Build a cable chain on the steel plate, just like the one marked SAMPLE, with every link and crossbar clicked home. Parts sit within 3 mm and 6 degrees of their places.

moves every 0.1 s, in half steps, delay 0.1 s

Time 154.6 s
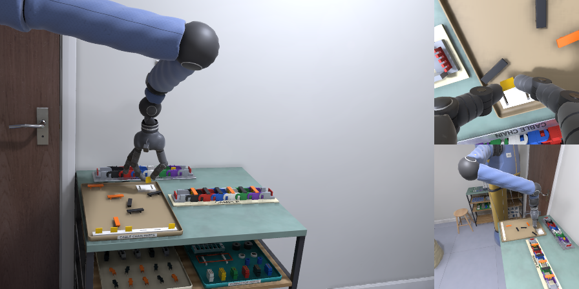C517 R456661664502599515400501509048t500484676i515518679m485591678e490530560

R484496638504502492500
R484498633504502492500
R483496626e464508611
R485496609504500495500
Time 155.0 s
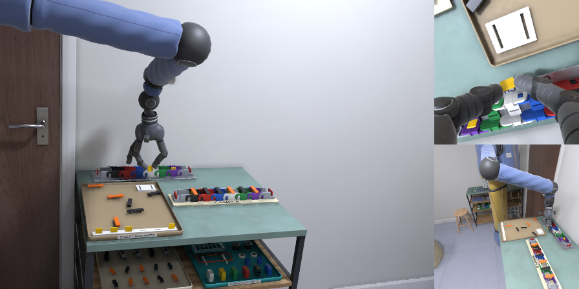C517 R454661693506598517401505510048t500484676i515518679m485591678e485533586

R490502586504500495500
R491522554
R493530530503500498500
R496530511
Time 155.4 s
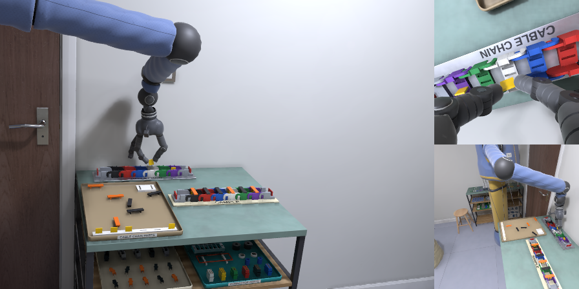C517 R452663712509598518401507510048t500484676i515518679m485591678e478535603

R500520500
hold
hold
hold
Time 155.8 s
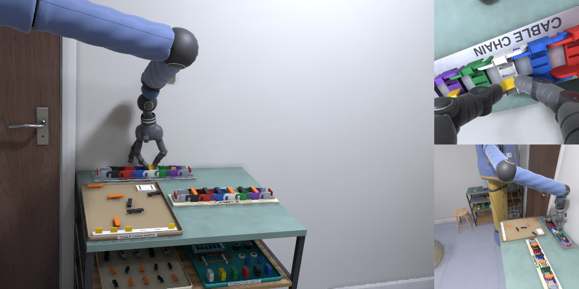C517 R452668714509598519401507510048t500484676i515518679m485591678e477538604

R497498500
hold
hold
R498498497
hold
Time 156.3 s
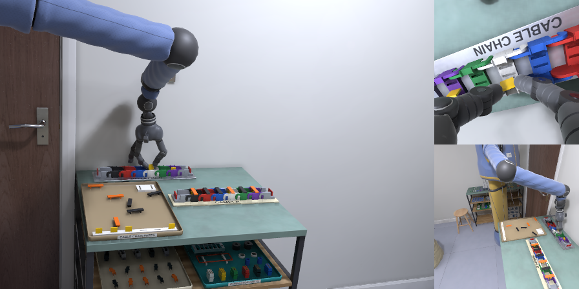C517 R452668714509598519401507510048t500484676i515518679m485591678e477538604

hold
hold
R499502498502500503500
R500504497503500508500
R502504493503500508500
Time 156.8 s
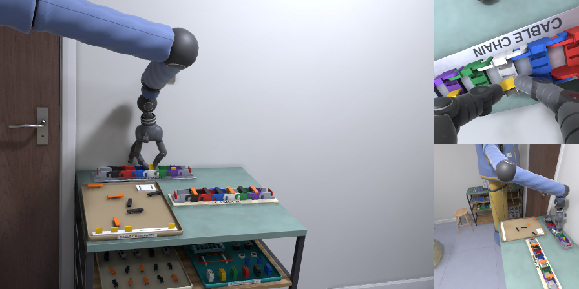C517 R452668714508598520401507510048t500484676i515518679m485591678e477538603

R501500494
R497500500
R494500505
R496500501
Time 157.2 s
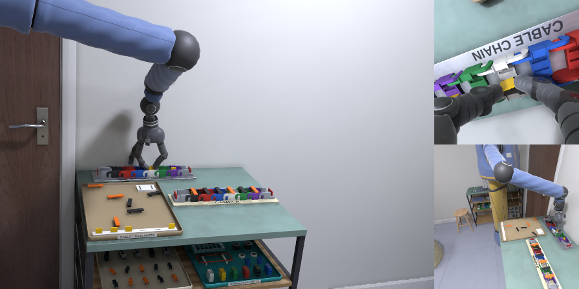C517 R452670713505598521401503510048t500484676i515518679m485591678e478540601

hold
R499498498
R497498502
R498500501
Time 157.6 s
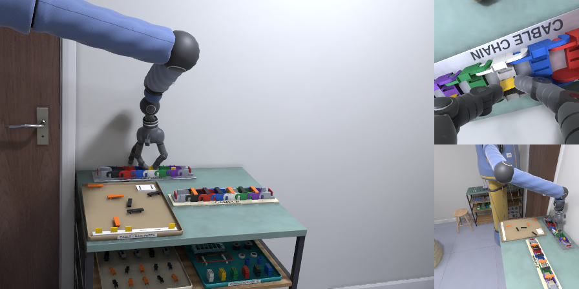C517 R452670713505598521401503510048t500484676i515518679m485591678e478540601

R498500497
hold
hold
R497498500
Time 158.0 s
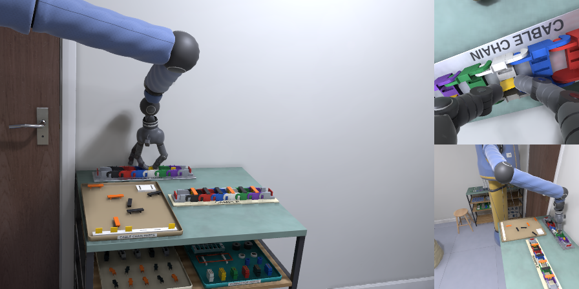C517 R452671713505598521401503510048t500484676i515518679m485591678e478540601

hold
hold
R492498499
R490498497498502501500
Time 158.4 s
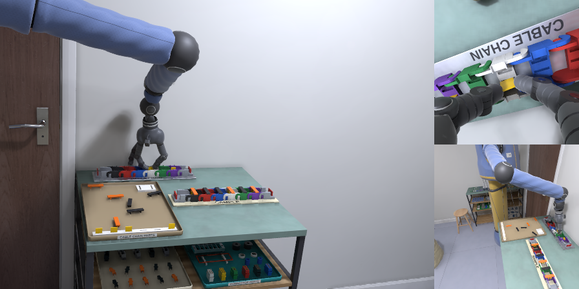C517 R452671713505598521401503510048t500484676i515518679m485591678e478540601

R494500499497500510500
R503500500495498519500
R508504501488498524500
R508504504486500521500
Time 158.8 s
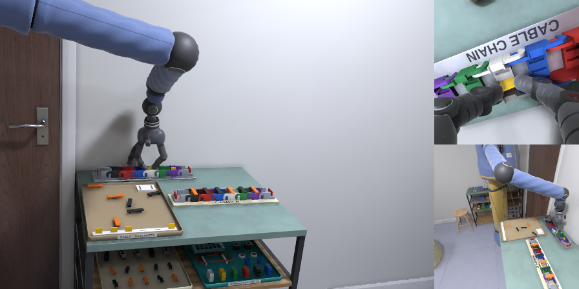C517 R452671713499598519401497510048t500484676i515518679m485591678e477541601

R502500506490500513500
R498496501
hold
hold
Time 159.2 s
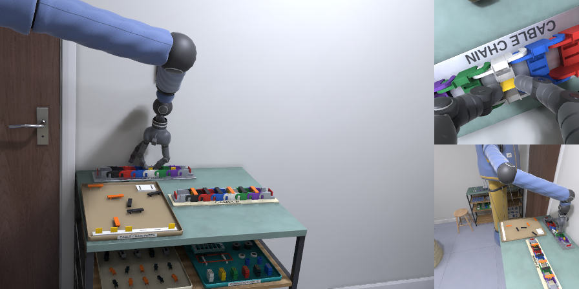C517 R453672714488599512401487510048t500484676i515519679m485591678e475542605

hold
hold
hold
hold
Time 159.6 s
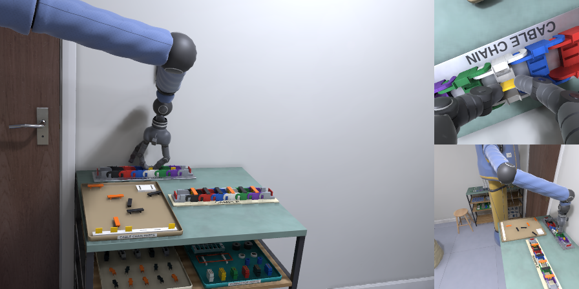C517 R453672714488599512401487510048t500484676i515519679m485591678e476542605

R497496500
R497494500
Re498496507
R497496500
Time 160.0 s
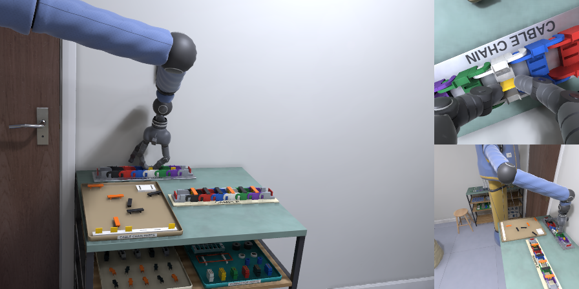C517 R453671714488599512401487510048t500484676i515519679m485591678e476542605

hold
hold
hold
R498498497
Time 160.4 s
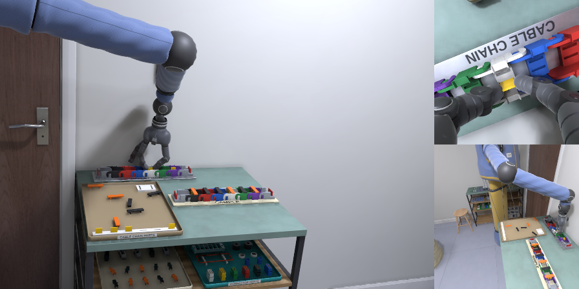C517 R452672714488599512401487510048t500484676i515519679m485591678e476541605

hold
hold
R497496500
hold
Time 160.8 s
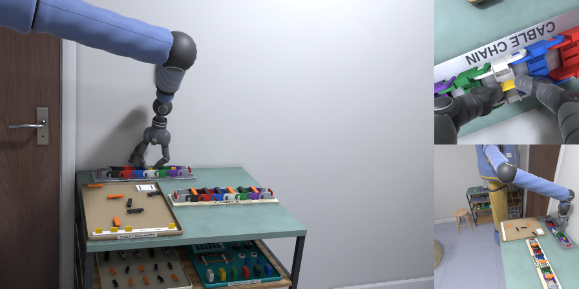C517 R453672713488599512401487510048t500484676i515519679m485591678e476541605

Rt500493500i500505500
Rt500495499
Rt500495498i500505499
Rt500496500i500504500
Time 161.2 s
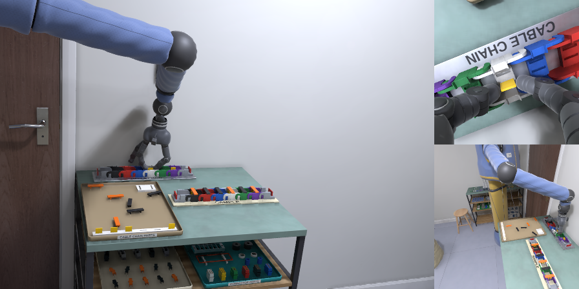C517 R453672713488599512401487510054t500480675i515522679m485591678e476541605

Rt500498501i500502500
hold
Rt500501501
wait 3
R497492500
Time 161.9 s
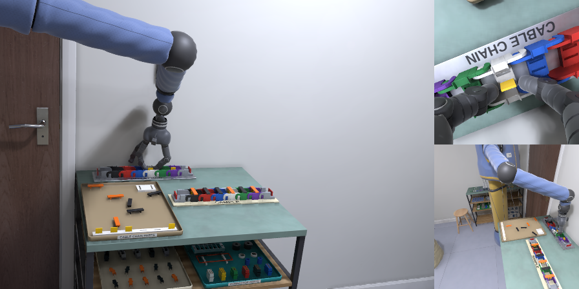C517 R453672713488599512401487510057t500478676i515524679m485591678e476541605

R497486500
R497480500
R496476498
R496472495
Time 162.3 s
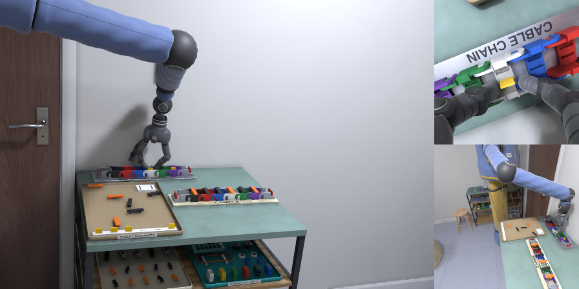C517 R452669713488599512401487510057t500478676i515524679m485591678e476540605

R497470487
R499474466
R501482442
R499490410
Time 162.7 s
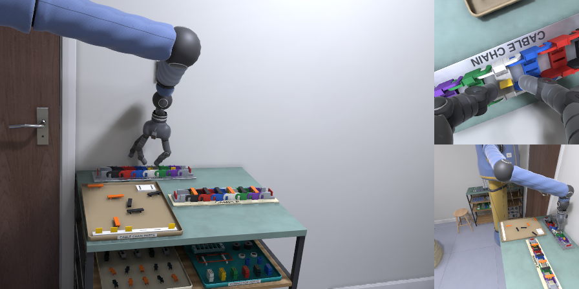C517 R453664709489599512401487510057t500478676i515524679m485591678e478537601

R500494384500498500500e536492405
R498498366e537490386
R499496360e533488379
R498498356499500498500e527494377
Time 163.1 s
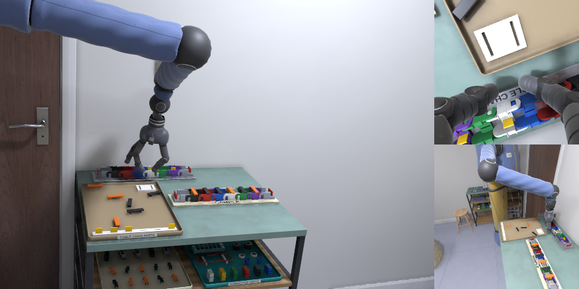C517 R453663684489599513401488509057t500478676i515524679m485591678e486535581

R498498356499498498500e521490373
R496498357e516486372
R498496358500498500500e509486370
R496498357e502486368
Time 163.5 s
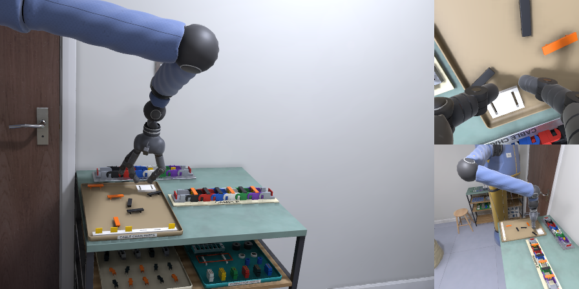C517 R453663654490599513401489509057t500478676i515524679m485591678e491532554

R498500356e495484368
R498502358e489482367
R499500357499498498500e482480368
R499498360e475478365
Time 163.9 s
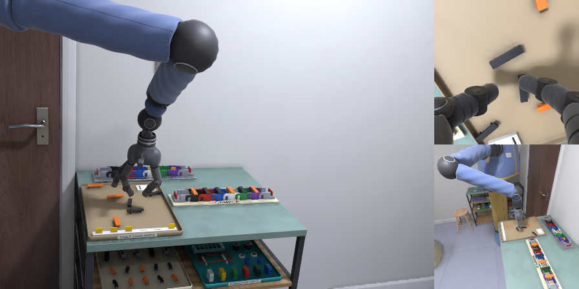C517 R453664624491599513401490508057t500478676i515524679m485591678e490528525

R499498360e468474366
R498498368e464470374
R499500383500498500500
R500506412
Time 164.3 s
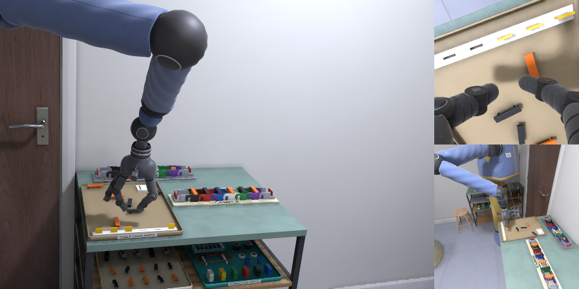C517 R453664596491599513401490507057t500478676i515524679m485591678e484523498

R498514438
R499518468
R499520486499500498500
R498514497
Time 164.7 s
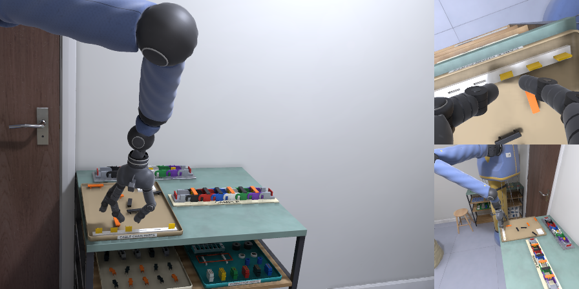C517 R453667584491599513401491507057t500478676i515524679m485591678e479520486

hold
hold
hold
Ri500496499
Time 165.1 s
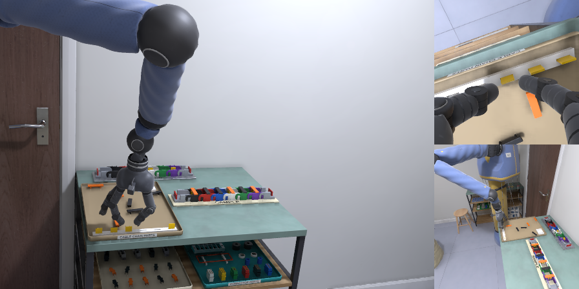C517 R453669584492599512401491507057t500478676i515524679m485591678e479520487

hold
Ri500497500
hold
hold
hold
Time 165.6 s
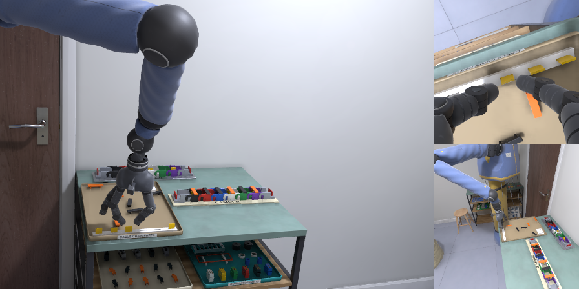C517 R453669584492599512401491507055t500478676i515521678m485591678e479521487

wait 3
R494506499
R493514500
R493518500
R494518499
hold
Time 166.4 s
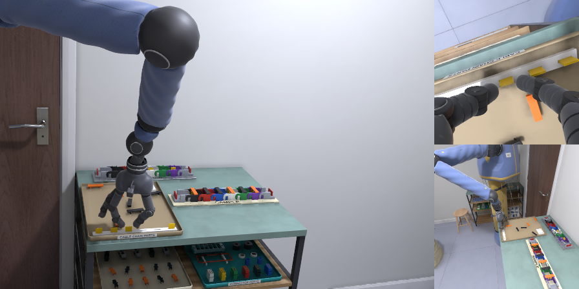C517 R452672584492599512401491507055t500478676i515521678m485591678e480522488

R497502500
hold
Ri500503500
Ri500504501
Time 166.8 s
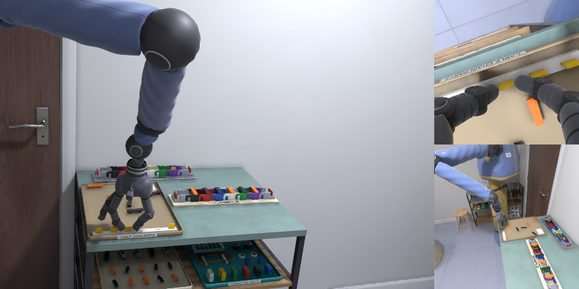C517 R452673584492599512401491507054t500478676i515519678m485591678e480522489

Rt500506500i500498501
Ri500496501
hold
Rt500505500i500495501
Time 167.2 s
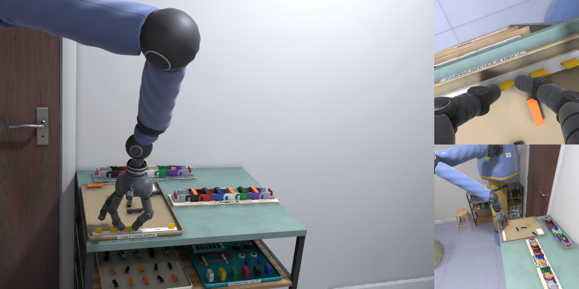C517 R452673584492599512401491507051t500482677i515519679m485591678e480522489

Rt500506499i500494500
Rt500508498i500492498
Rt500509497i500491497
hold
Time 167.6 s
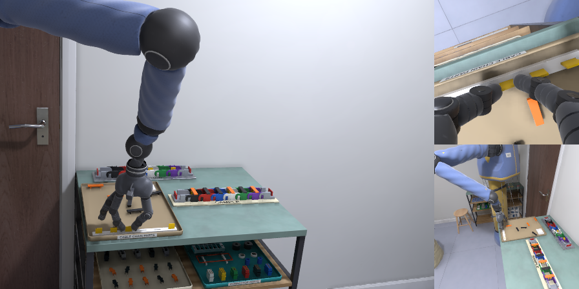C517 R452673584492599512401491507049t500483677i515518680m485591678e480522489

Rt500509496
hold
hold
hold
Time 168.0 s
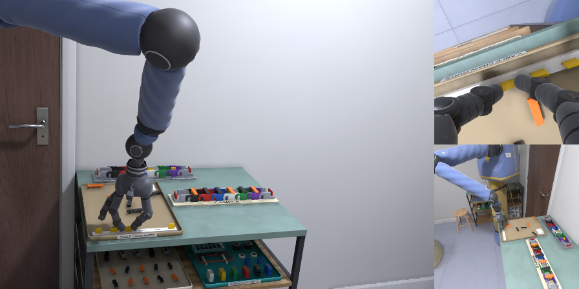C517 R452673584492599512401491507048t500485677i515519680m485591678e480522489

hold
R497494500
R497488500
R497484500
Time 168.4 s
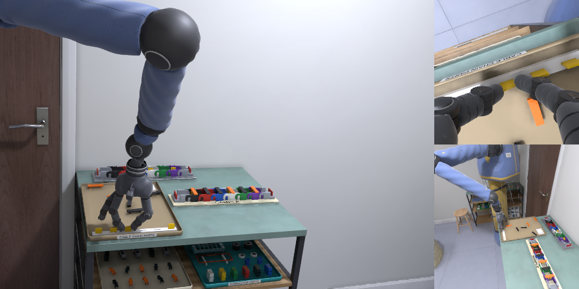C517 R452673584492599512401491507048t500485676i515519681m485591678e480522489

R497480500
R497474500
R497468502
R495458506
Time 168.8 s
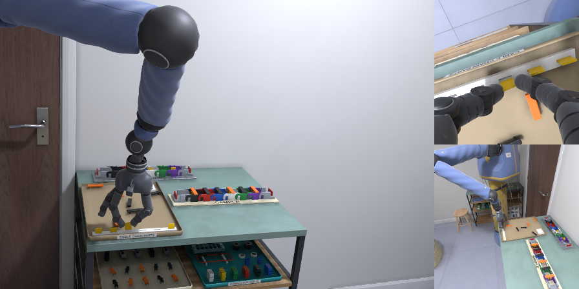C517 R452669584492599512401491507048t500485676i515519681m485591678e479521487

R491452517
R483464543502502499500
R476482571
R468494600502500496500e536526596
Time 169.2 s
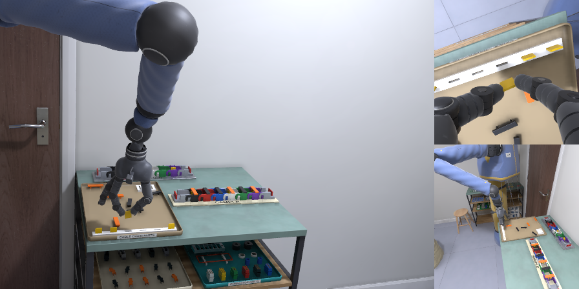C517 R451661589493599513401492507048t500485676i515519681m485591678e480520487

R461498620504500495500
R460496629504500495500
R460494629504502495500
R458492630504502495500
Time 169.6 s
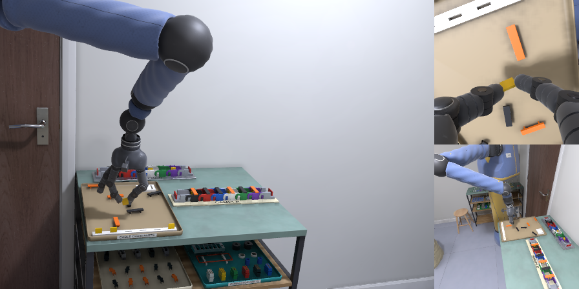C517 R444661612495599515400494507048t500485676i515519681m485591678e487526511

R457496628502502493500e515528642
R457496628504500495500e507522641
R458496630504500495500e500518638
R457496628504500495500
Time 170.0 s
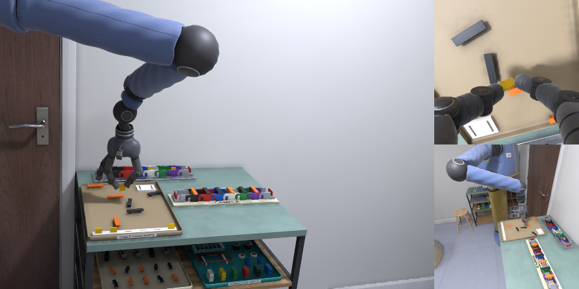C517 R436661640499599517400497508047t500485676i515519681m485591678e491532541

R456496630505502494500
R454498628505502494500
R456498624504500495500e471516627
R457496626504500495500e466510627
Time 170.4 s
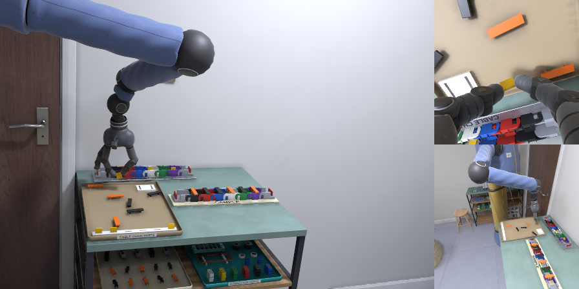C517 R428661667502598519400501509047t500485676i515519681m485591678e488537571

R459498624505502494500e463512616
R463500609e461514600
R468502587504500495500
R478514560
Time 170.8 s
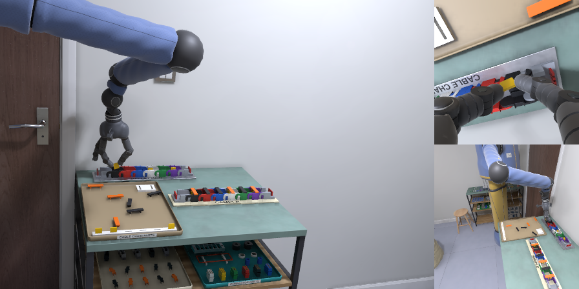C517 R420661693506598521401504510047t500485676i515519681m485591678e480539596

R485528534
R493530513
R497524502
hold
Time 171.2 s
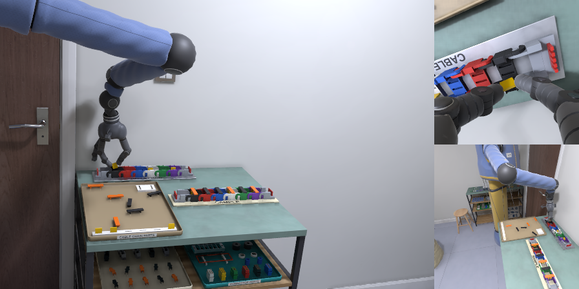C517 R417666702507597522401505510047t500485676i515519681m485591678e475543605

R499502498
hold
hold
R501502502497502510500
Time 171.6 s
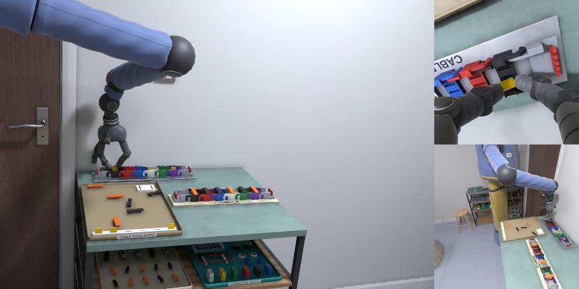C517 R417668702507597522401505510047t500485676i515519681m485591678e475544605

R506506501493502518500
R508506497495500514500
R502502496499500506500
R496500501
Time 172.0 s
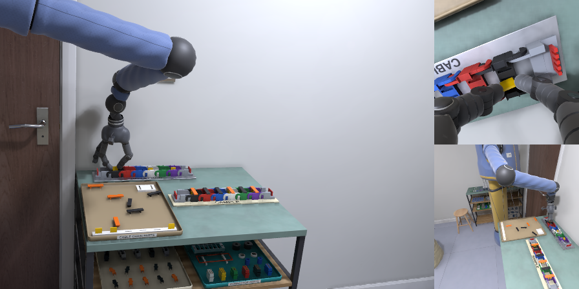C517 R418669702499598519401497510047t500485676i515519681m485591678e476545602

R494498505
R497500502
R499500496
R499500498
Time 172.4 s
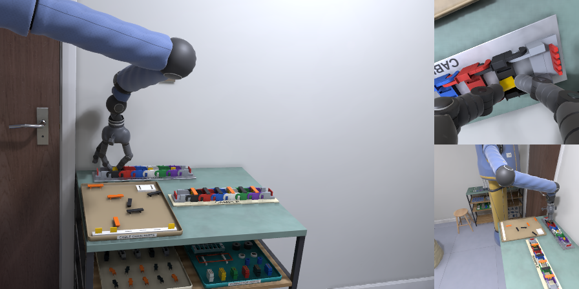C517 R418670702499598519401497511047t500485676i515519681m485591678e476545602

R495498504
R497498502
R498500497
hold
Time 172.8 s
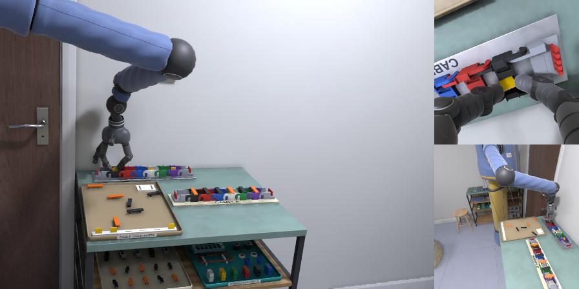C517 R418670702499598519401497511047t500485676i515519681m485591678e476546602

R496498498
hold
hold
hold
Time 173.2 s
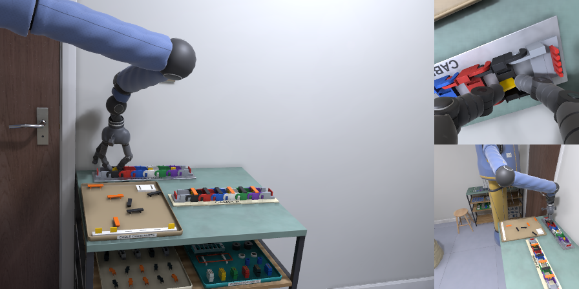C517 R418670702499598520401497511047t500486676i515520681m485591678e476546602

R494498499
R492500499500500503500
R496502498496500511500
R503502500492500519500e504500492
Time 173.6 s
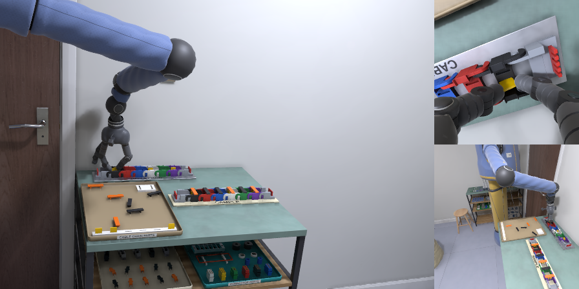C517 R417671702498598519401496511047t500485676i515520681m485591678e476546602

R507504502490498523500
R506506505487498523500
R504502505
R500498503496500505500
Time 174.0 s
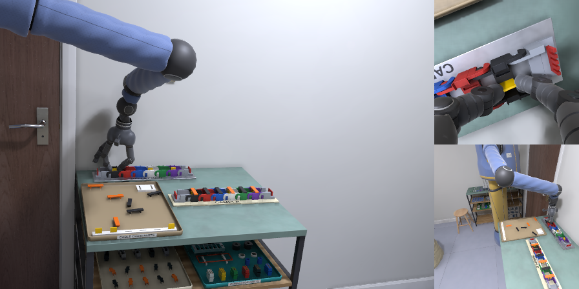C517 R418672702484598512402482510047t500486676i515520681m485591678e476546602

R497496500
hold
hold
R499498498
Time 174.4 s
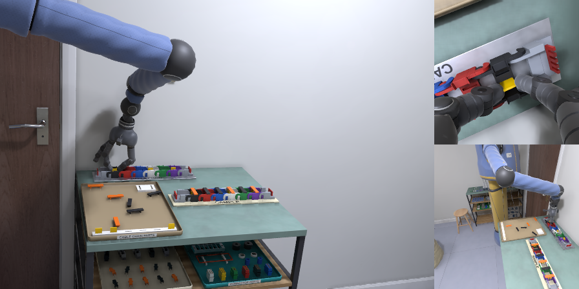C517 R419672702481598511403480511047t500486676i515520681m485591678e476546602

R498498497
R498496497
hold
hold
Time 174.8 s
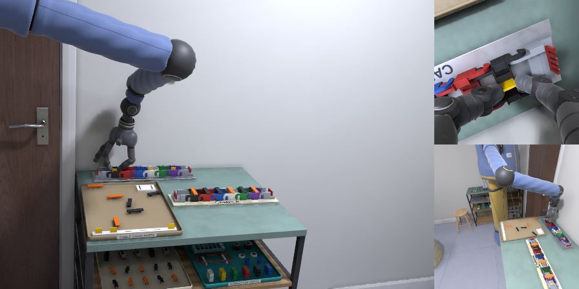C517 R419672702481598511403480511047t500486676i515520681m485591678e476546601

hold
Rt500494499i500504500
Rt500495498i500505500
Rt500495498i500506500
